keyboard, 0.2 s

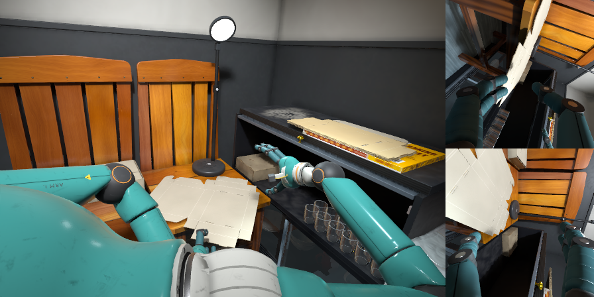R 154 347 708, -45 35 82, -23 -93 27, 126, tips 0 -75 146, 12 74 147, -12 74 147. L -18 558 609, 14 23 96, -28 -92 26, 40, tips 0 29 146, 12 -28 147, -12 -28 147. Base. Camera 626, 2 37 93, 100 -5 0

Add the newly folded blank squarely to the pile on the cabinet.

L> d12 f20 w7 i9 e4 j8
